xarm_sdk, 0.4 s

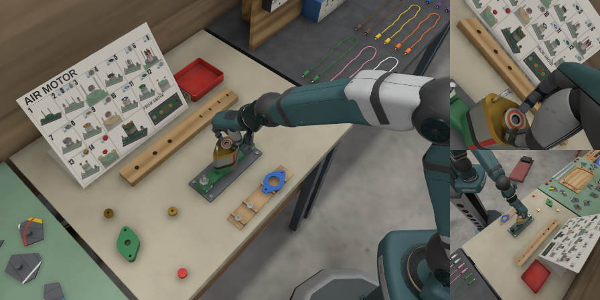R 489 -376 135, -2 -6 -100, 79 -61 2, 16, tips 15 24 124, 15 65 125, 7 44 66. Base. Camera 514 238 964, -2 -58 -82, -100 3 0
arm.set_servo_cartesian([489.0, -375.6, 135.2, 178.8, 3.6, 52.2])
arm.set_gripper_position(138)
arm.move_thumb(14.6, 24.2, 124.3)
arm.move_index(14.9, 65.0, 125.3)
arm.move_middle(6.7, 44.4, 65.9)
base.move(0.0, 0.0, 0.0)

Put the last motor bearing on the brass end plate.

arm.set_servo_cartesian([490.3, -375.3, 132.0, 178.7, 3.6, 52.1])
arm.set_gripper_position(155)
arm.move_thumb(14.3, 21.7, 124.3)
arm.move_index(14.9, 68.1, 125.2)
arm.move_middle(6.8, 44.5, 66.5)
